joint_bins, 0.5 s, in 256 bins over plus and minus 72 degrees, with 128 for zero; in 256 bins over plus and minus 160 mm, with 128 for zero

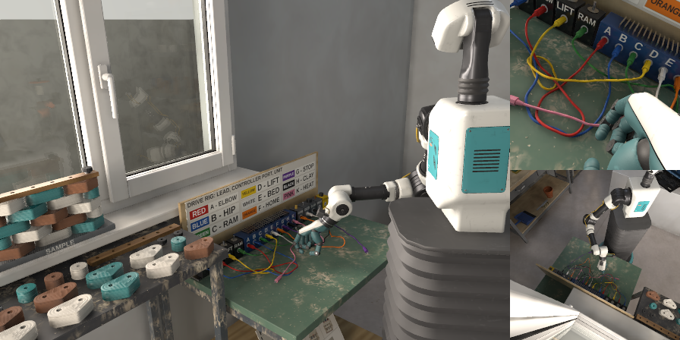R joints -11 38 103 -153 53 -133, 397 -280 38, 8 31 -95, 87 -48 -8, 11, tips 17 28 106, 17 66 108, 7 43 74, -10 40 66, -22 39 59. Torso joints 346. Base. Camera 362 1043 783, 15 -94 -30, -99 -14 -4

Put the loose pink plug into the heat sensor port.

129 127 128 127 129 126 31 128 128 128 128 128 128 128 128 128 128 128 128 128 128 128 128 150 162 128
